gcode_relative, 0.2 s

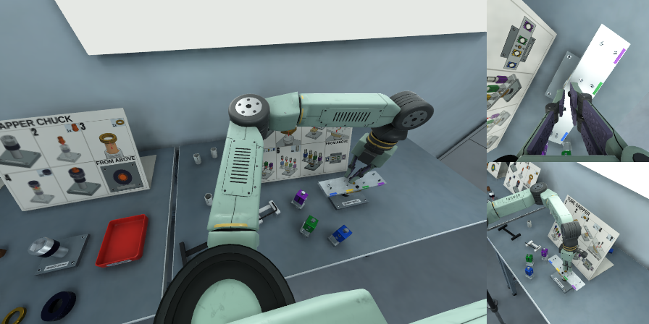R 488 -454 97, 0 0 -100, -87 -50 0, 10. Base. Head -12 48. Camera 233 -17 542, 65 -14 -74, -21 -98 0

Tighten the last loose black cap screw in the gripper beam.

G91 G1 X-0.6 Y0.4 Z-1.9 A0.0 B0.0 C0.0 S10.3
